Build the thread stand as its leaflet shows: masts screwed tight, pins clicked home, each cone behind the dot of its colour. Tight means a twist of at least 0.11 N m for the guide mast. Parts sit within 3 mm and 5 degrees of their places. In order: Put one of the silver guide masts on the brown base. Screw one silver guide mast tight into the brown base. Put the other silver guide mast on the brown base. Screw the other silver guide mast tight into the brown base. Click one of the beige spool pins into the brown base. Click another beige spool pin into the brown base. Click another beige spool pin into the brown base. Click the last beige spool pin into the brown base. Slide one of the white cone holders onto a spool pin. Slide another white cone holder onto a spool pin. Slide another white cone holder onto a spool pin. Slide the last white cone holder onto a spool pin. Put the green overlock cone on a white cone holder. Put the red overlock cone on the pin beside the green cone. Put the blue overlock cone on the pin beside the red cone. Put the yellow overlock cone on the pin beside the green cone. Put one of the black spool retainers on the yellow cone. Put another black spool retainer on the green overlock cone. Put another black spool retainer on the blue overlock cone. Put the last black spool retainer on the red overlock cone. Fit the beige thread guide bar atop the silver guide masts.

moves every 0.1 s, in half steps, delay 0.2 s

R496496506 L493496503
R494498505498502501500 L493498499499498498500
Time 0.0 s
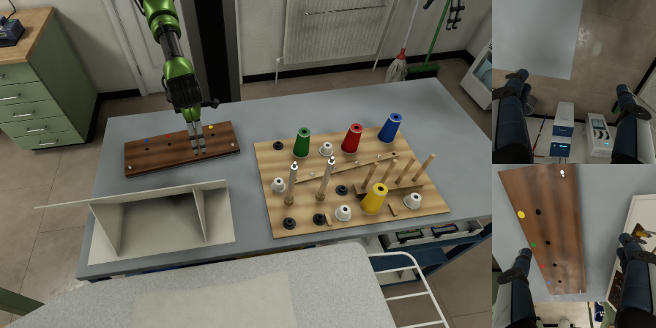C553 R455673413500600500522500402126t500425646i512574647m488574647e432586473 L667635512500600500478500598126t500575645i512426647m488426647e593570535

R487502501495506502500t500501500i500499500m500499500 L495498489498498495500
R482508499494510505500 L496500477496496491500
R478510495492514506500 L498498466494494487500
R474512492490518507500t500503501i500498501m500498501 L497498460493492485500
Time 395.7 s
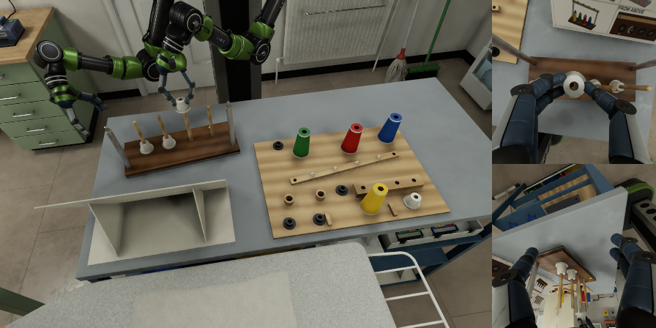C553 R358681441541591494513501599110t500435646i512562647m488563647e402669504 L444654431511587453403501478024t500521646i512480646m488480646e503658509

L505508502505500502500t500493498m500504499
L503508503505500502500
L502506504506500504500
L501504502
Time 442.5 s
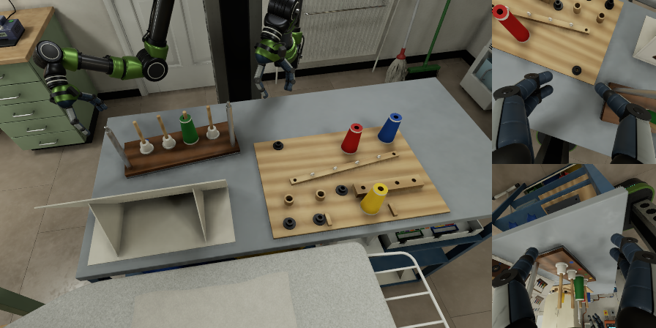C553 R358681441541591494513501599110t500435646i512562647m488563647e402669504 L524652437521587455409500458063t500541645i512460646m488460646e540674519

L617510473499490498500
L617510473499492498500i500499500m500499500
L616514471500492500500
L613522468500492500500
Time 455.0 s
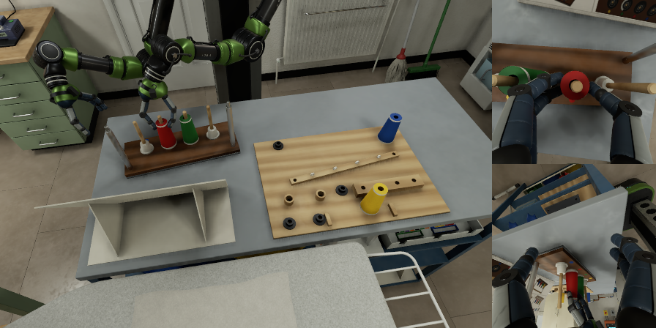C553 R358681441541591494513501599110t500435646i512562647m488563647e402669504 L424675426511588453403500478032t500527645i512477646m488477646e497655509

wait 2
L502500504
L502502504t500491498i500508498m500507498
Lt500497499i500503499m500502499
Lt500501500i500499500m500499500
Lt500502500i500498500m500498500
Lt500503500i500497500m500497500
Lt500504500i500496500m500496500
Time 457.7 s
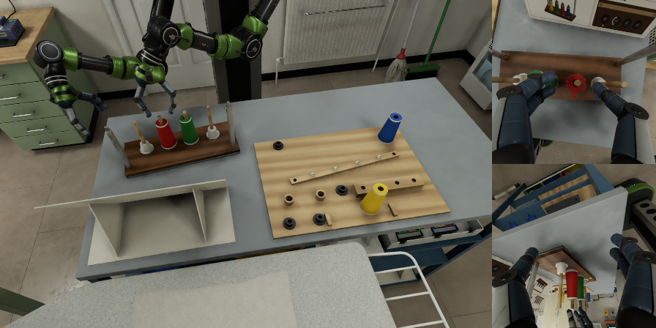C553 R358681441541591494513501599110t500435646i512562647m488563647e402669504 L426658428511587452403500478055t500536645i512464646m488465646e495652507

L590478525499494498500
L607488528500494500500t500501500i500499500m500499500
L619492529500492500500
L622496532502492499500t500502500i500498500m500498500
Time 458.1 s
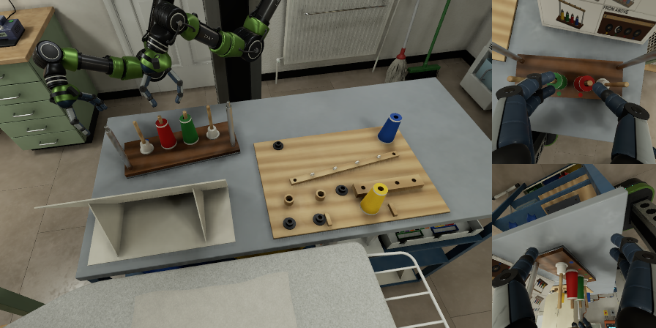C553 R358681441541591494513501599110t500435646i512562647m488563647e402669504 L436652431512587451403500476056t500537645i512464646m488464646e500657509

L627498532502492499500
L629498533502492499500
L630498535499492498500
L629498538499490498500i500499500
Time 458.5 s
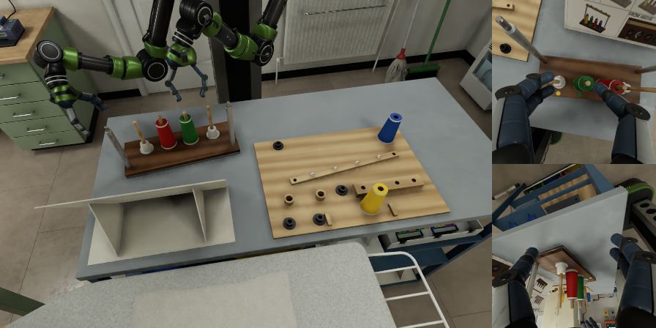C553 R358681441541591494513501599110t500435646i512562647m488563647e402669504 L456651436513587452404499472059t500539645i512462646m488463646e510664513

L629498538501490497500
L630496535502490499500t500501500m500499500
L629498527502492499500
L628502516500490500500i500499500m500498500
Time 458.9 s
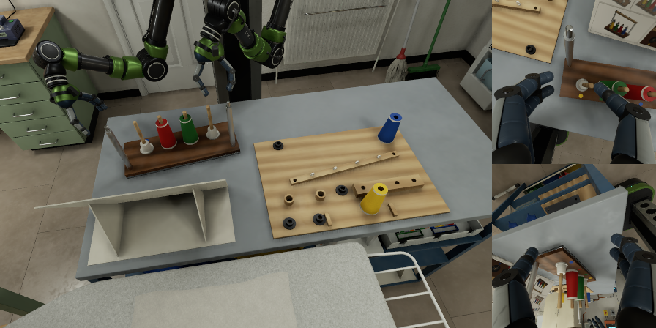C553 R358681441541591494513501599110t500435646i512562647m488563647e402669504 L478651441516587453405500468060t500539645i512462646m488462646e520670517

L629504503499490498500m500499501
L631504493499488498500
L630504487499488498500
L629504485499488498500t500501501i500499501m500499500
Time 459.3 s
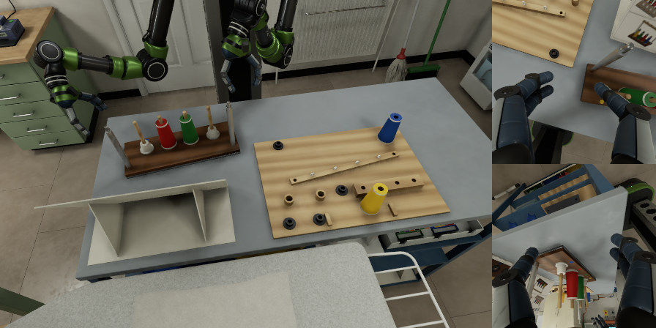C553 R358681441541591494513501599110t500435646i512562647m488563647e402669504 L502651443518587454407499462062t500540645i512461646m488461647e530673521

L629506483499488498500
L627508484499488498500t500501500i500499500
L629510483499488498500t500501500
L631510484499488498500
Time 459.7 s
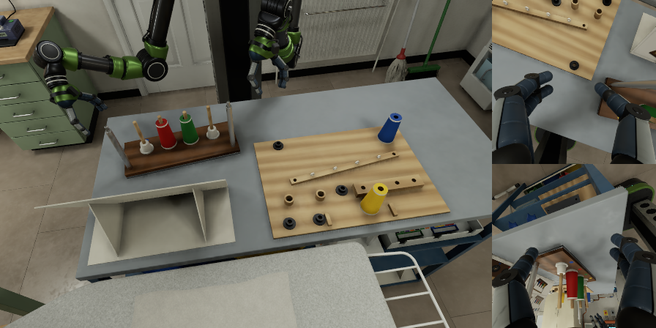C553 R358681441541591494513501599110t500435646i512562647m488563647e402669504 L523653440522586455410500456064t500541646i512460647m488460647e538675522

L633510483499488498500i500499500
L634508485499488498500
L631508484499488498500
L629508485499488498500
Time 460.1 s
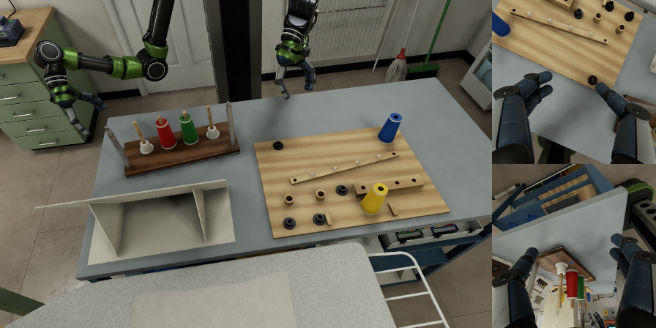C553 R358681441541591494513501599110t500435646i512562647m488563647e402669504 L542654438525586456413500451065t500541646i512460647m488460647e545675523

L630512487500488500500
L633516488500488500500
L633520488500488500500
L631520489500488500500
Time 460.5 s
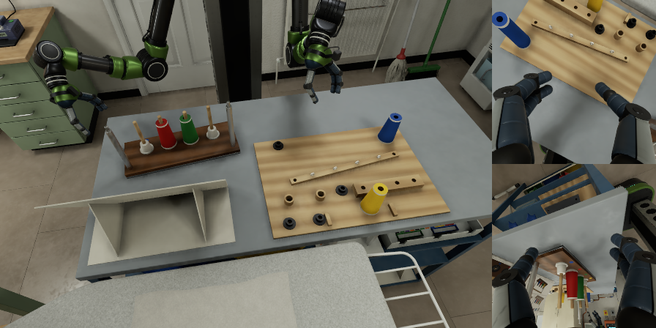C553 R358681441541591494513501599110t500435646i512562647m488563647e402669504 L563656435528586458416500445065t500541646i512459647m488460647e552675522

L627520490500488500500
L626520491500488500500
L626520493500488500500
L624522496500488500500
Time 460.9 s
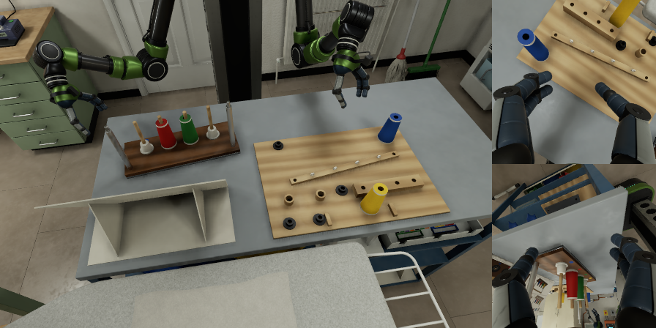C553 R358681441541591494513501599110t500435646i512562647m488563647e402669504 L585659433530587460420500440065t500541646i512459647m488460647e559673520

L618522494500488500500
L607522493500490500500
L586528491502492499500
L567538492501494497500
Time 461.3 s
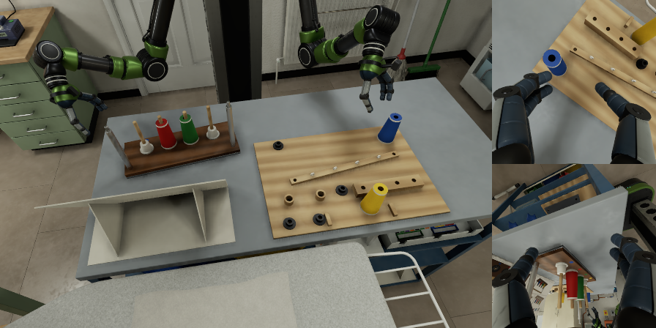C553 R358681441541591494513501599110t500435646i512562647m488563647e402669504 L607664432532587462425499434065t500541646i512459647m488460647e566671519

L546548494
L531552495499498498500
L522550499
L515546500
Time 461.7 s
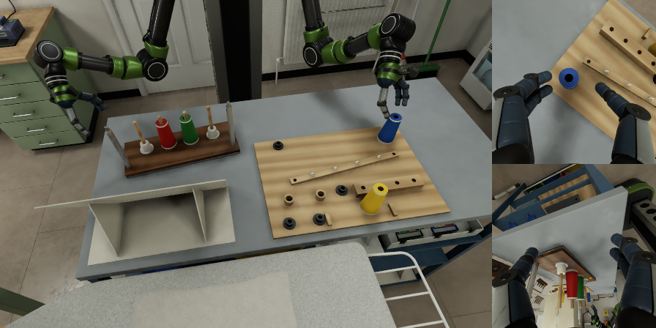C553 R358681441541591494513501599110t500435646i512562647m488563647e402669504 L617671430534587464426501432065t500541646i512459647m488460647e568671519

L512538501
L505530502
L503522501
L501514502
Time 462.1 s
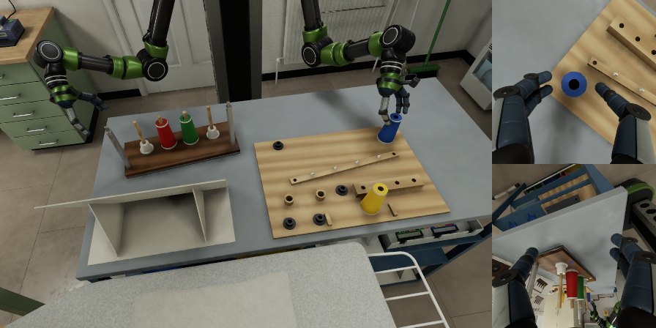C553 R358681441541591494513501599110t500435646i512562647m488563647e402669504 L619677430534587464427501432065t500541646i512459647m488460647e567672521

L501508502
hold
hold
hold
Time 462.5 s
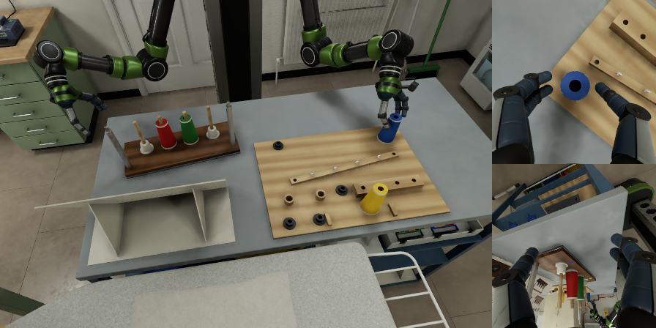C553 R358681441541591494513501599110t500435646i512562647m488563647e402669504 L619680430534587464427501432065t500541646i512459647m488460647e566672522

Lt500496500i500504500m500504500
Lt500495500i500505500m500505500
Lt500495500i500505500m500505500
Lt500495500i500505500m500505500
Lt500495500i500505500m500505500
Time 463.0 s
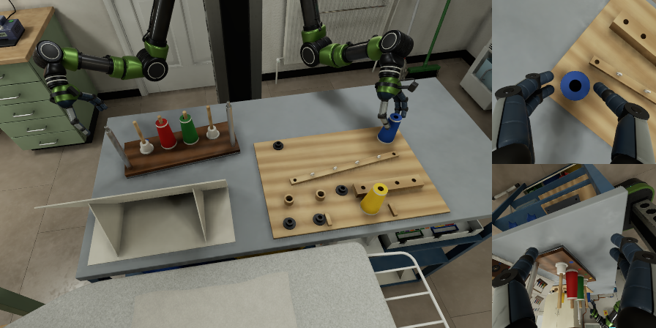C553 R358681441541591494513501599110t500435646i512562647m488563647e402669504 L619680430534587464427501432057t500537646i512463647m488464647e566672522

Lt500495500i500505500m500505500
Lt500495500i500505500m500505500
Lt500495500i500505500m500505500
Lt500495500i500505500m500505500
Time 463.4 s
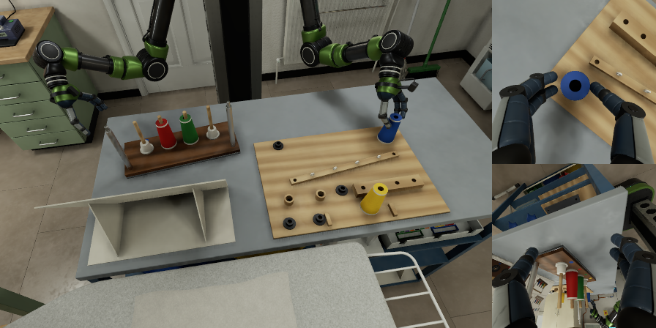C553 R358681441541591494513501599110t500435646i512562647m488563647e402669504 L619680430534587464426501432044t500531646i512469647m488470647e566672522

Lt500494500i500505500m500506500
Lt500494500i500505500m500506500
Lt500500499i500505500m500501500
Li500505500
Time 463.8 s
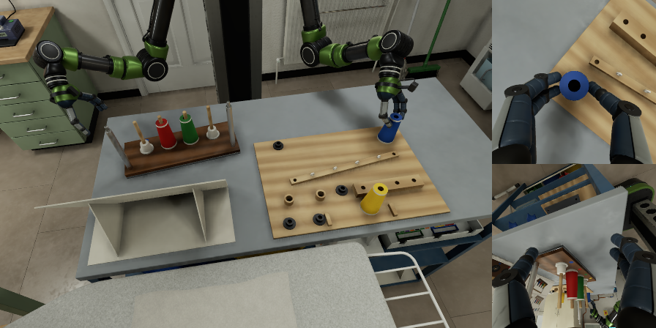C553 R358681441541591494513501599110t500435646i512562647m488563647e402669504 L619680430534587464426501432035t500527646i512475647m488474647e566672522

Lt500493498i500503499m500505498
Lt500487497i500505498m500508498
Lm500508498
Li500506498
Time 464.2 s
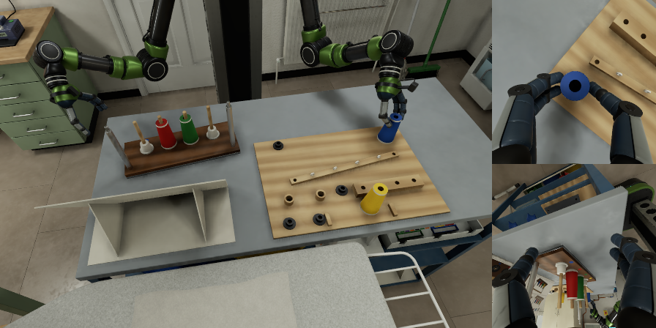C553 R358681441541591494513501599110t500435646i512562647m488563647e402669504 L619680430534587464427501432034t500526645i512476647m488474647e566672522

Lm500509498
L501498502
L501492502
L501480502
L500464500
L496454502
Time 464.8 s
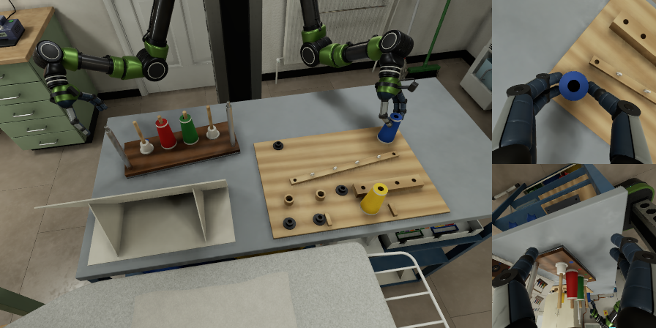C553 R358681441541591494513501599110t500435646i512562647m488563647e402669504 L619680430534587464426501432033t500525645i512476646m488474647e567672522

L487450501
L478450499500502500500t500489497i500508498m500510497
L462456498500506500500t500488497i500509498m500511497
L443462495500508500500t500486496i500510497m500512497
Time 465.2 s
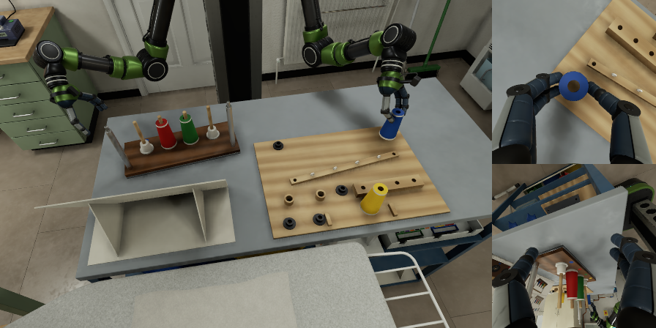C553 R358681441541591494513501599110t500435646i512562647m488563647e402669504 L617672429534587464426501432033t500525645i512476646m488474647e568671519

L425468495500510500500
L412468494498510501500
L402468497501512502500
L393466496501512502500
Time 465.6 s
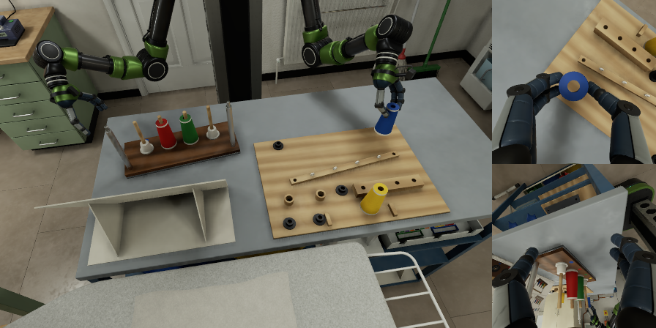C553 R358681441541591494513501599110t500435646i512562647m488563647e402669504 L608666428533587462424501436033t500525645i512476646m488474647e565671518

L387464494501514502500
L384464491500514500500
L385464489498514501500
L387466488498514501500
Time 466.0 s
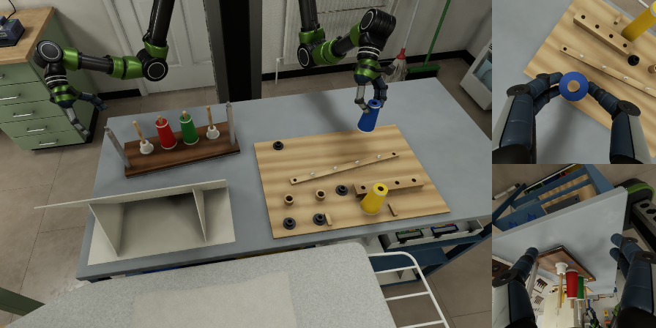C553 R358681441541591494513501599110t500435646i512562647m488563647e402669504 L588660426529587460419501442033t500525645i512476646m488474647e560671516

L387466494498514501500
L387466503500514500500
L386466515500514500500
L386464524498514501500
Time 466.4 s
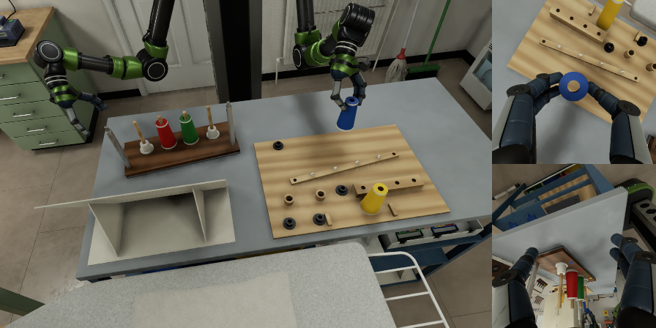C553 R358681441541591494513501599110t500435646i512562647m488563647e402669504 L571655425527587457415500448033t500525645i512476646m488474647e555671513

L386464530498512501500
L388466534498512501500
L390466533498512501500
L391466530498512501500
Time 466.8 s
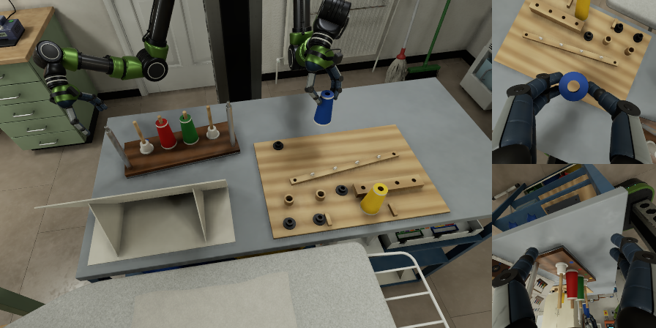C553 R358681441541591494513501599110t500435646i512562647m488563647e402669504 L551650428524586455411501454033t500525645i512476646m488474647e548671512

L392466528498512501500
L390468528498512501500
L390468528498512501500
L388468529498514501500
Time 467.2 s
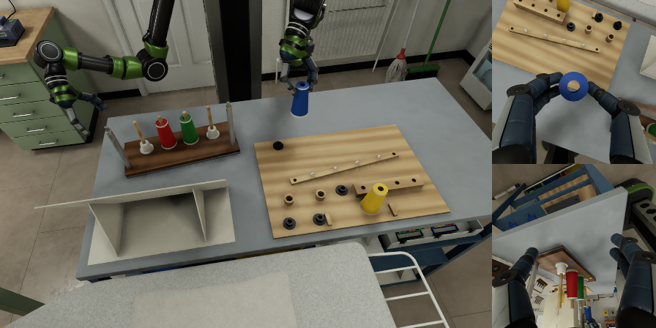C553 R358681441541591494513501599110t500435646i512562647m488563647e402669504 L533644432521586453408500460033t500525645i512476646m488474647e540670510

L386468530498512501500
L384468529500512500500
L382474525500510500500
L380482517500510500500
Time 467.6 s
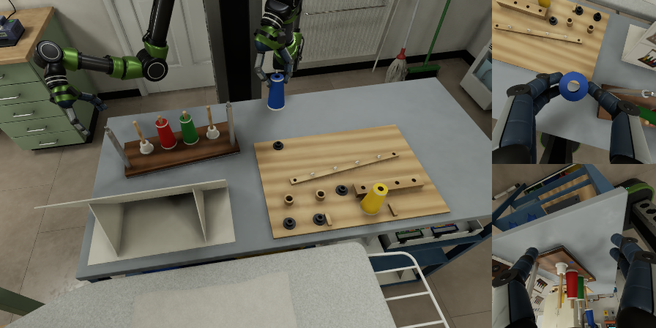C553 R358681441541591494513501599110t500435646i512562647m488563647e402669504 L514639436518585451406500467033t500525645i512476646m488474647e531668508

L380488511501510502500
L379490509501510502500
L379490505503508501500
L379488500501508502500
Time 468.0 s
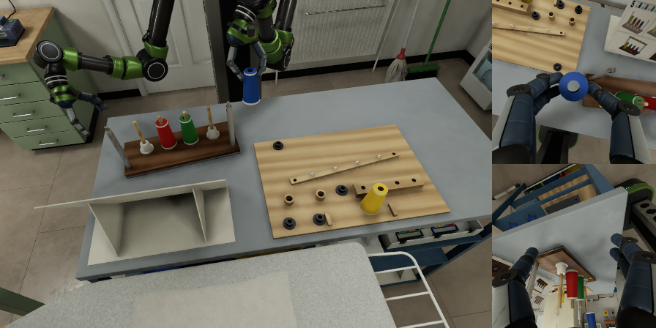C553 R358681441541591494513501599110t500435646i512562647m488563647e402669504 L493637438515585450404500472033t500525645i512476646m488474647e520665506

L378490494503506501500
L380492489
L384494482
L386496477501502502500
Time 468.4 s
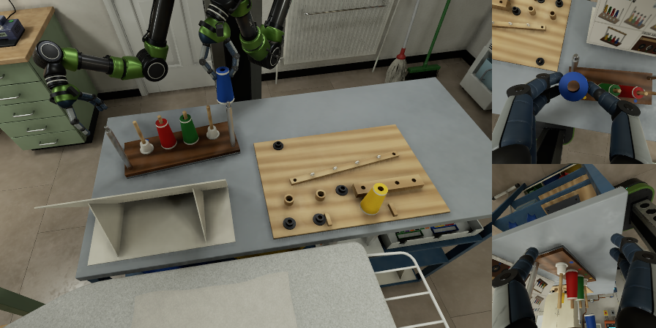C553 R358681441541591494513501599110t500435646i512562647m488563647e402669504 L470635437513586451403501476033t500525645i512476646m488474647e509660505

L385498475502502504500
L385496474503502503500
L383496474
L383496474
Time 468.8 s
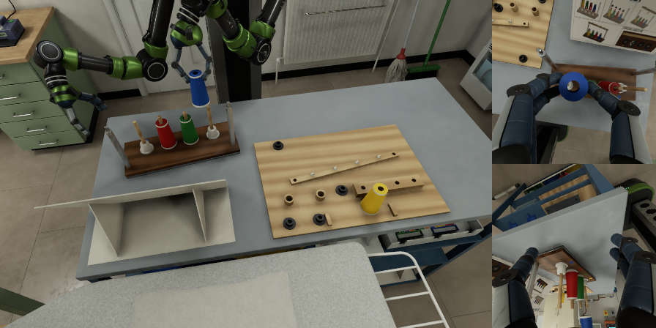C553 R358681441541591494513501599110t500435646i512562647m488563647e402669504 L453635433512587452403501476033t500525645i512476646m488474647e499653503

L386498477501502502500
L391498477501502502500
L400500478501502502500
L407500479501502502500
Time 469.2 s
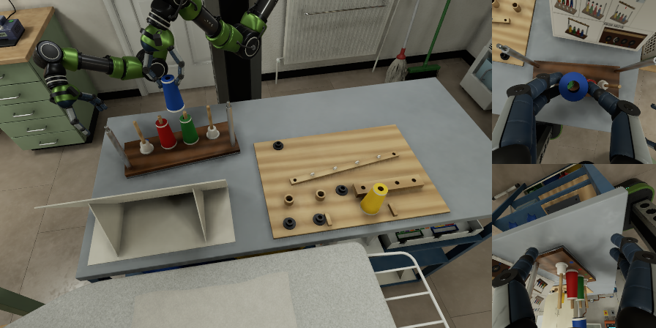C553 R358681441541591494513501599110t500435646i512562647m488563647e402669504 L434635429512588454403501477032t500525645i512476646m488474647e490644501

L416500479501502502500
L424500482
L431502483
L441506485501500502500
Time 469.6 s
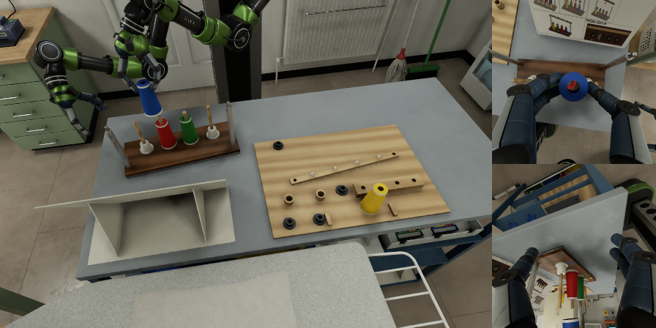C553 R358681441541591494513501599110t500435646i512562647m488563647e402669504 L416635424512588455403501477032t500525645i512476646m488474647e483634499

L451508485
L461510487
L472510491
L485506496499502503500
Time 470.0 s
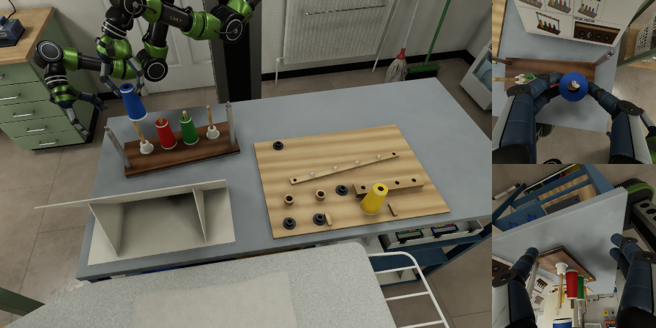C553 R358681441541591494513501599110t500435646i512562647m488563647e402669504 L407637421512589456403501477032t500525645i512476646m488474647e478627498

L494504501
hold
L503500503
hold
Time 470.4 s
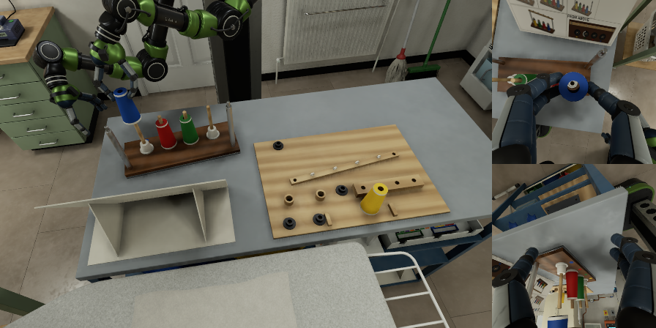C553 R358681441541591494513501599110t500435646i512562647m488563647e402669504 L404638420511589455402501478032t500525645i512476646m488474647e478626498

hold
Lt500488497
L502498504
hold
L502500504
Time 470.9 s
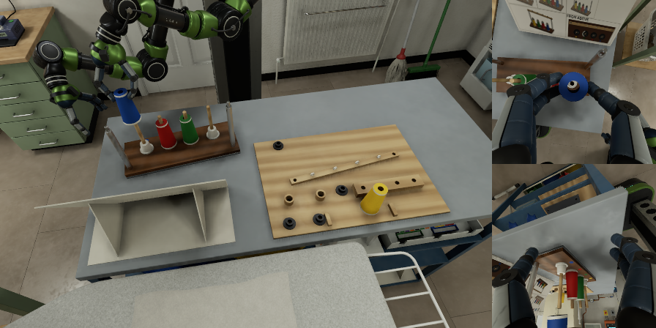C553 R358681441541591494513501599110t500435646i512562647m488563647e402669504 L405639420510589455402500478033t500525645i512476646m488475647e478626498

L502508504502500499500
L502520504504500498500
L501536502505500498500
L501546502505500498500
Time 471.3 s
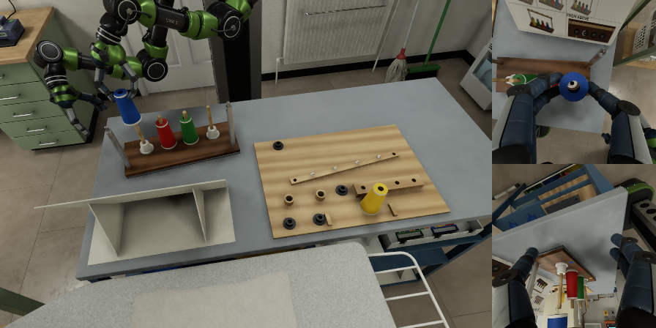C553 R358681441541591494513501599110t500435646i512562647m488563647e402669504 L405641420511589456402501478033t500525645i512476646m488475647e478626498

L503554501
L503556501
L503558501
L503554501
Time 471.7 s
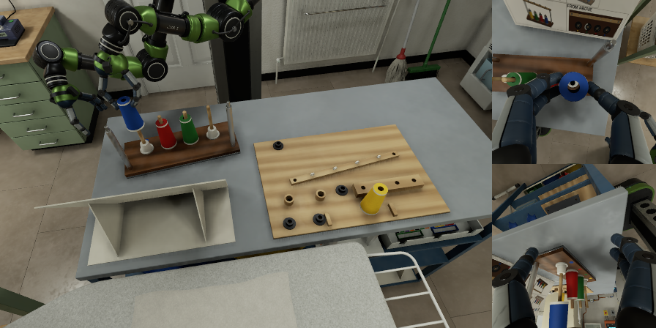C553 R358681441541591494513501599110t500435646i512562647m488563647e402669504 L405649420512590458402503478032t500525645i512476646m488475647e479628498

L503554503
L504556505
L502556505
L502554504
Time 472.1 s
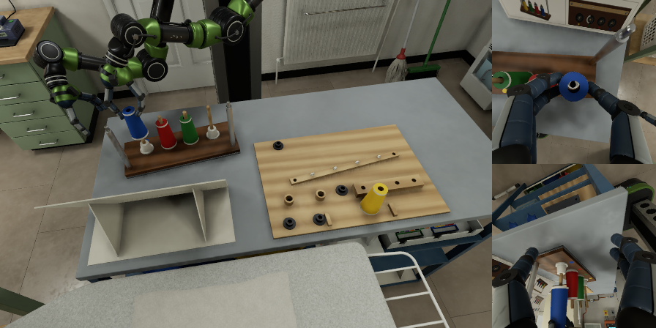C553 R358681441541591494513501599110t500435646i512562647m488563647e402669504 L405660420512590458402503478032t500525645i512476646m488475647e481632499

L500548504
L500542504
L500534504
L500530504
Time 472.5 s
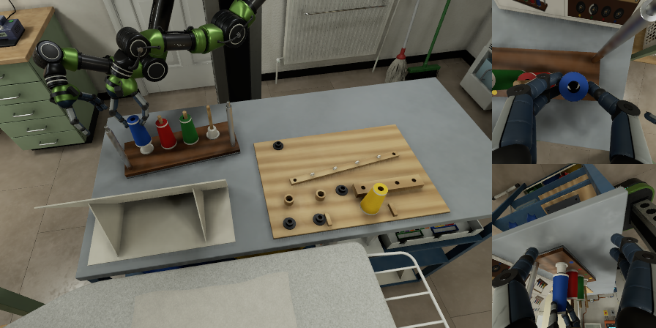C553 R358681441541591494513501599110t500435646i512562647m488563647e402669504 L404668420512590458402503478032t500525645i512476646m488475647e482634500

L502526504
L503524503
L503520503
L503516503
